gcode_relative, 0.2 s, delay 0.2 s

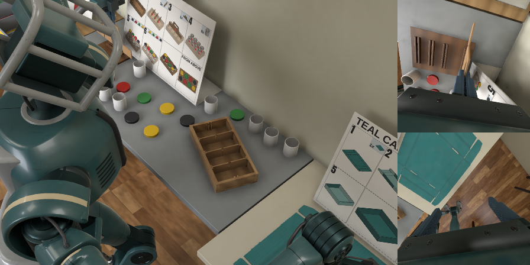R 500 -344 263, 0 0 -100, 0 -100 0, 110. L 80 762 120, 0 0 -100, 80 60 0, 2. Base. Camera 269 -727 1124, 6 68 -73, 100 -8 1

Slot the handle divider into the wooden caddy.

T2 G91 G1 X10.0 Y-14.6 Z25.6 A0.0 B0.0 C0.0 S0.1
